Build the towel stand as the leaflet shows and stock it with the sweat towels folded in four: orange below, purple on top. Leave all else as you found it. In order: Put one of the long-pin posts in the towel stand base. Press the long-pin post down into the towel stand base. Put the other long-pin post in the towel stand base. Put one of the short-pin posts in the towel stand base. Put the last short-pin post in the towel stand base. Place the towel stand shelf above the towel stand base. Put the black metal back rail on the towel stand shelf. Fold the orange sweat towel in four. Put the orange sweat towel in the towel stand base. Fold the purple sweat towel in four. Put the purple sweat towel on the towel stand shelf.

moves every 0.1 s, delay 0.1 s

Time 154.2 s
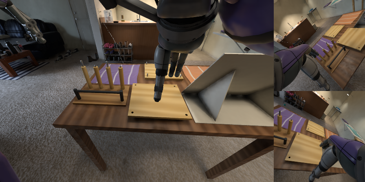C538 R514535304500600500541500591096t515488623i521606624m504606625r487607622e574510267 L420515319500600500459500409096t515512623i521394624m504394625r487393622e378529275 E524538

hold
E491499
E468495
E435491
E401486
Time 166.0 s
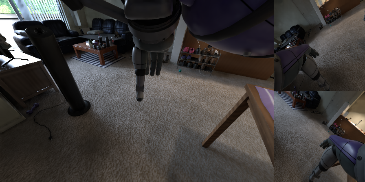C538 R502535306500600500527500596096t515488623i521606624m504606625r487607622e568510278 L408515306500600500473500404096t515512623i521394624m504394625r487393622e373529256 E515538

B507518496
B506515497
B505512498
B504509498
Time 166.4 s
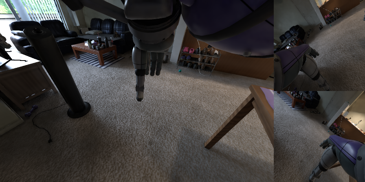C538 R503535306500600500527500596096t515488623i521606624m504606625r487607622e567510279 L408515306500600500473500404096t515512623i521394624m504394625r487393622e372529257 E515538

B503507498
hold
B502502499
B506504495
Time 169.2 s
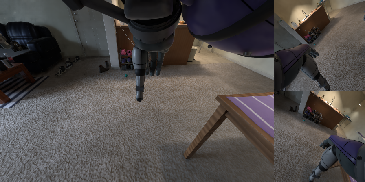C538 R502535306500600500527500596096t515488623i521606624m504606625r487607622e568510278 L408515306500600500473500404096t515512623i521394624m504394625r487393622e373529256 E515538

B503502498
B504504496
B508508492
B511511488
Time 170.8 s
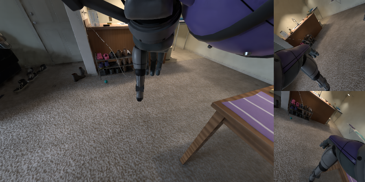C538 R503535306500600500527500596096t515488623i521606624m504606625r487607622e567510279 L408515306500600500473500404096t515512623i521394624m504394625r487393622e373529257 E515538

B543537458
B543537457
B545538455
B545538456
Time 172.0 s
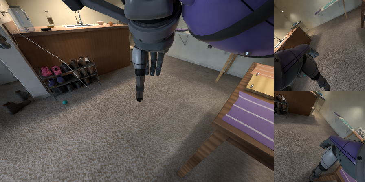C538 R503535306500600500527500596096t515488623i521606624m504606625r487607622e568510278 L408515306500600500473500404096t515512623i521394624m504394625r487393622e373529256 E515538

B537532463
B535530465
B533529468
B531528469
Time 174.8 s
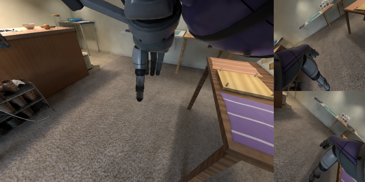C538 R503535306500600500527500596096t515488623i521606624m504606625r487607622e568510278 L408515306500600500473500404096t515512623i521394624m504394625r487393622e373529256 E515538

B520532464
B522534461
B523535460
B524536459
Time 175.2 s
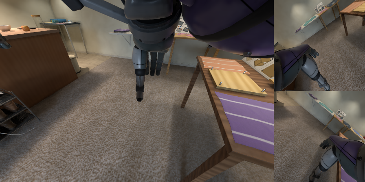C538 R503535306500600500527500596096t515488623i521606624m504606625r487607622e567510279 L408515306500600500473500404096t515512623i521394624m504394625r487393622e372529260 E515538

B524537458
B524537457
B525538456
B525539456
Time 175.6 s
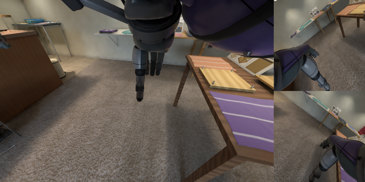C538 R503535306500600500527500596096t515488623i521606624m504606625r487607622e567510279 L408515306500600500473500404096t515512623i521394624m504394625r487393622e372529260 E515538

B526540454
B526540454
B527540453
B526540454
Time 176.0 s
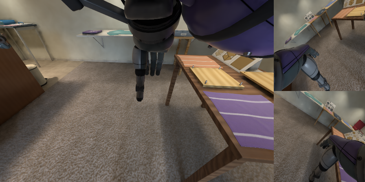C538 R503535306500600500527500596096t515488623i521606624m504606625r487607622e568510279 L408515306500600500473500404096t515512623i521394624m504394625r487393622e373529257 E515538

B527541453
B526541454
B526540454
B525539455
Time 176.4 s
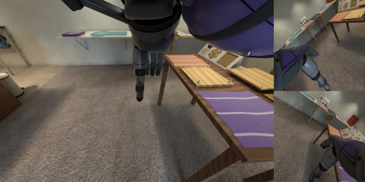C538 R503535306500600500527500596096t515488623i521606624m504606625r487607622e568510279 L408515306500600500473500404096t515512623i521394624m504394625r487393622e373529257 E515538

B525538456
B525538456
B525537457
B524536459
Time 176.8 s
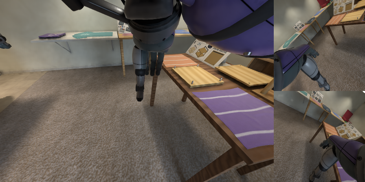C538 R503535306500600500527500596096t515488623i521606624m504606625r487607622e568510278 L408515306500600500473500404096t515512623i521394624m504394625r487393622e373529256 E515538

B522535460
B521534462
B520532464
B520530465
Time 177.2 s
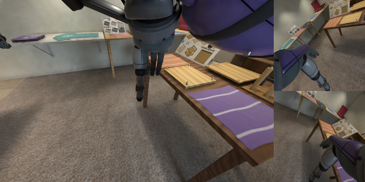C538 R503535306500600500527500596096t515488623i521606624m504606625r487607622e568510278 L408515306500600500473500404096t515512623i521394624m504394625r487393622e373529256 E515538

B518528467
B517527469
B516526471
B515524474
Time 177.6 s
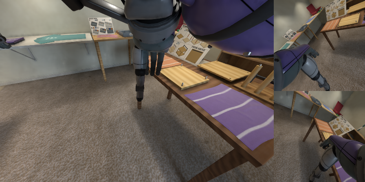C538 R502535306500600500527500596096t515488623i521606624m504606625r487607622e567510278 L408515306500600500473500404096t515512623i521394624m504394625r487393622e373529256 E515538

B514522475
B512519478
B510517481
B509515484
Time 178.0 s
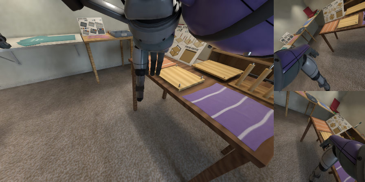C538 R503535306500600500527500596096t515488623i521606624m504606625r487607622e568510278 L408515306500600500473500404096t515512623i521394624m504394625r487393622e373529256 E515538

B508513485
B506510488
B505508491
B503505494
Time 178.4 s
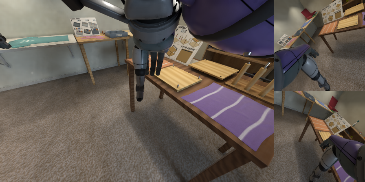C538 R503535306500600500527500596096t515488623i521606624m504606625r487607622e568510278 L408515306500600500473500404096t515512623i521394624m504394625r487393622e373529256 E515538

B502503497
hold
B501502498
B502505496
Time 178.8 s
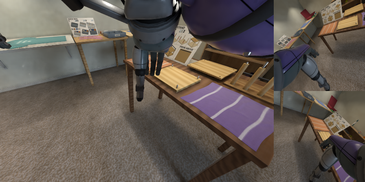C538 R502535306500600500527500596096t515488623i521606624m504606625r487607622e567510278 L408515306500600500473500404096t515512623i521394624m504394625r487393622e373529256 E515538

B504508493
B505511490
B506513488
B508516486
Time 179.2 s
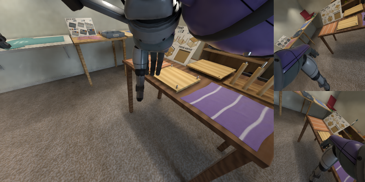C538 R503535306500600500527500596096t515488623i521606624m504606625r487607622e568510278 L408515306500600500473500404096t515512623i521394624m504394625r487393622e373529256 E515538

B509518484
B510520482
B511523479
B512525478
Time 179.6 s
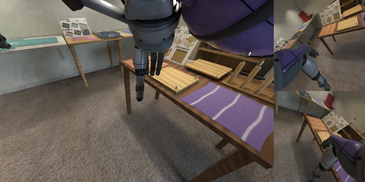C538 R502535306500600500527500596096t515488623i521606624m504606625r487607622e567510279 L408515306500600500473500404096t515512623i521394624m504394625r487393622e372529258 E515538

B513528475
B514529474
B515530472
B516532471
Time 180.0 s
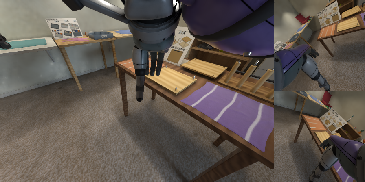C538 R503535306500600500527500596096t515488623i521606624m504606625r487607622e568510278 L408515306500600500473500404096t515512623i521394624m504394625r487393622e373529256 E515538

B517534469
B518536468
B519536468
B519537467
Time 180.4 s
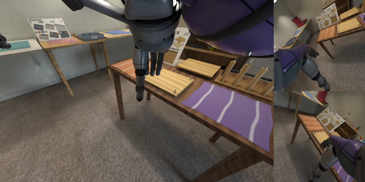C538 R503535306500600500527500596096t515488623i521606624m504606625r487607622e567510279 L408515306500600500473500404096t515512623i521394624m504394625r487393622e372529259 E515538

B519538465
B519539464
B520540464
B520540464
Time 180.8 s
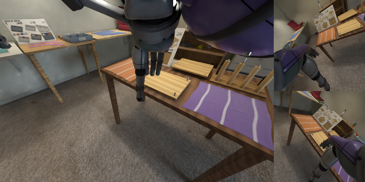C538 R503535306500600500527500596096t515488623i521606624m504606625r487607622e568510278 L408515306500600500473500404096t515512623i521394624m504394625r487393622e373529257 E515538

B520540464
B521541463
B520540464
B520540464
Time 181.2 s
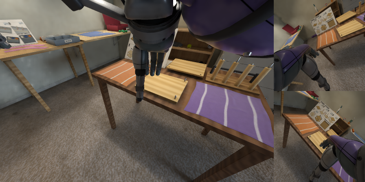C538 R503535306500600500527500596096t515488623i521606624m504606625r487607622e568510278 L408515306500600500473500404096t515512623i521394624m504394625r487393622e373529257 E515538

B520539465
B519538466
B519537466
B518536468
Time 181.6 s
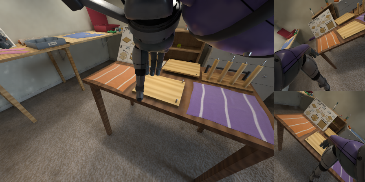C538 R502535306500600500527500596096t515488623i521606624m504606625r487607622e567510278 L408515306500600500473500404096t515512623i521394624m504394625r487393622e373529256 E515538

B518536468
B517534469
B516532471
B515530473
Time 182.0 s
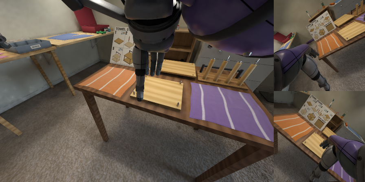C538 R503535306500600500527500596096t515488623i521606624m504606625r487607622e567510279 L408515306500600500473500404096t515512623i521394624m504394625r487393622e372529259 E515538

B514528475
B513526476
B511524478
B510522480
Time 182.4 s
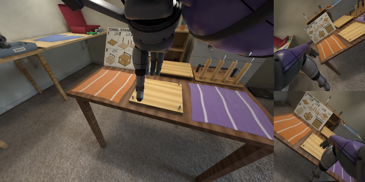C538 R503535306500600500527500596096t515488623i521606624m504606625r487607622e568510278 L408515306500600500473500404096t515512623i521394624m504394625r487393622e373529256 E515538

B510520482
B509517485
B507515487
B505512489
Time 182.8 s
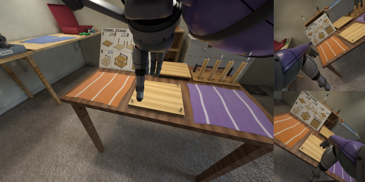C538 R503535306500600500527500596096t515488623i521606624m504606625r487607622e568510278 L408515306500600500473500404096t515512623i521394624m504394625r487393622e373529256 E515538

B504510491
B503507494
B502504497
hold
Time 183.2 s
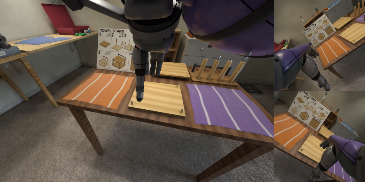C538 R502535306500600500527500596096t515488623i521606624m504606625r487607622e568510278 L408515306500600500473500404096t515512623i521394624m504394625r487393622e373529256 E515538

hold
hold
hold
hold
B504497501
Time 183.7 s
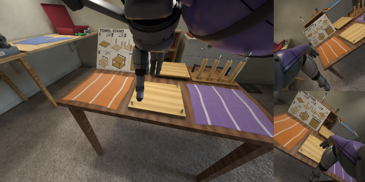C538 R502535306500600500527500596096t515488623i521606624m504606625r487607622e568510278 L408515306500600500473500404096t515512623i521394624m504394625r487393622e373529256 E515538

B511491502
B522482503
B530475504
B536470505
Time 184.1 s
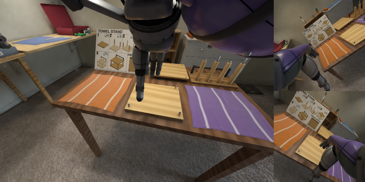C538 R503535306500600500527500596096t515488623i521606624m504606625r487607622e566510277 L408515306500600501473501404096t515512623i521394624m504394625r487393622e371530256 E515538

B538469506
B537470505
B533474505
B525480504
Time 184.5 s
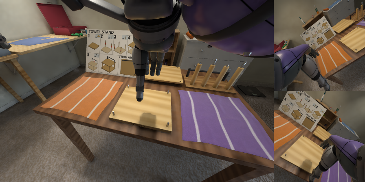C538 R502535306500600500527500596096t515488623i521606624m504606625r487607622e565510277 L408515306500600500473500404096t515512623i521394624m504394625r487393622e371529255 E515538

B514489502
hold
hold
hold
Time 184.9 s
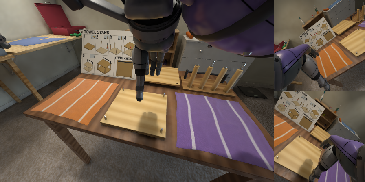C538 R502535306500600500527500596096t515488623i521606624m504606625r487607622e567510278 L408515306499600500473500404096t515512623i521394624m504394625r487393622e373529256 E515538

hold
hold
hold
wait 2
Ri501500500r500495501
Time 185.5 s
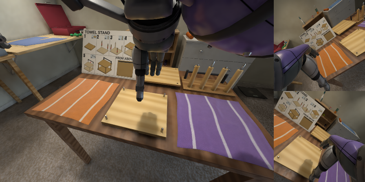C538 R502535306500600500527500596096t515488623i521606624m504606625r487607622e567510278 L408515306500600500473500404096t515512623i521394624m504394625r487393622e373529256 E515538

Rm501500500r500472499
Ri502500500m502500500r501440477
Rr502442452
Rr505469452
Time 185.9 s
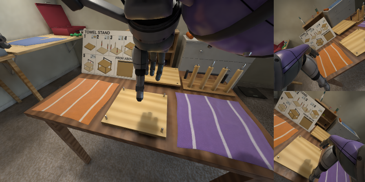C538 R502535306500600500527500596096t515488623i523605624m505606625r485557610e567510278 L408515306500600500473500404096t515512623i521394624m504394625r487393622e373529256 E515538

Rr502493469
Rr500500489
Rr500500495
E494500
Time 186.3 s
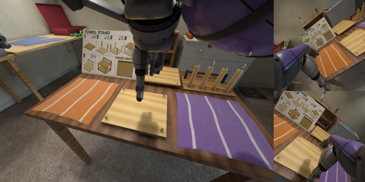C538 R502535306500600500527500596096t515488623i523606624m506606625r490540568e567510278 L408515306500600500473500404096t515512623i521394624m504394625r487393622e373529256 E515538

E473502
E442504
E415506
E405507
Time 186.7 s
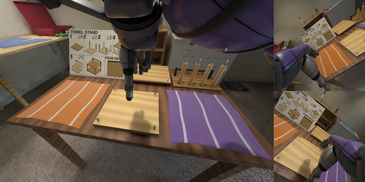C538 R492535306500600500514500599096t515488623i523606624m506606625r490540566e560510288 L398515294500600500486500401096t515512623i521394624m504394625r487393622e370529240 E507539

E418506
hold
hold
hold
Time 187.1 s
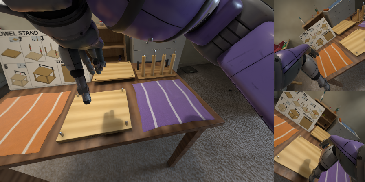C540 R468535301500600500482500598096t515488623i523606624m506606625r490540566e539509305 L383514260499600500518500402096t515512623i521394624m504394625r487393622e373529200 E489540

hold
hold
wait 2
R509500509t500504501i500493501m500496500e516493499
R519500518t500509501i500488501m500491500e532485497
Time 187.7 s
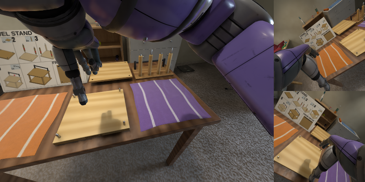C540 R467535301500600500480500598096t515488623i523605624m506606625r490540566e540508306 L383514258499600500520500402096t515512623i521394624m504394625r487393622e374529198 E488540

R528500527t500511501i501486501m500488500e545482494
R532500533t500513500i501488500m500488500e548488493
R534501537t500512500i500496500m500488500
R532500537t500505500i500496500m500495500
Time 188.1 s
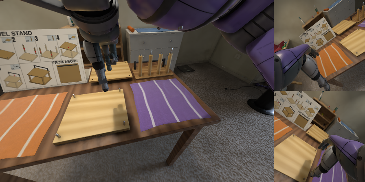C540 R478535311500600500480500598077t515500624i524590626m506594625r490540566e555504304 L383514258500600500520500402096t515512623i521394624m504394625r487393622e374529198 E488540

R531501539t500505500i500497500m500495500
R530500539t500505500i500498500m500499500r500500499
R527501537t500514500i499495500m500494500r500500497
R525501536t500502500i500499500m500498500r500499500
